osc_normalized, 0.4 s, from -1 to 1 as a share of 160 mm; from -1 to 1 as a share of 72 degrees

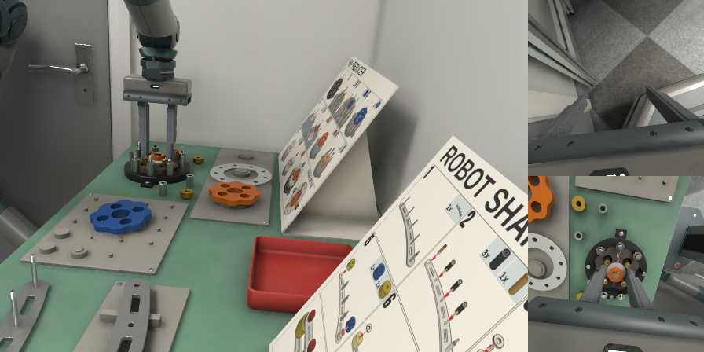R 480 101 890, 0 -1 -100, -100 0 0, 41. L 287 192 298, 44 -10 -89, -20 -98 1, 128. Camera 728 -851 1218, -2 94 -35, 100 5 8

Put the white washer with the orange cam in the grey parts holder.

[-0.001, -0.001, 0.175, 0.000, 0.000, 0.000, 0.50, 0.000, 0.000, 0.000, 0.000, 0.000, 0.000, -1.00]
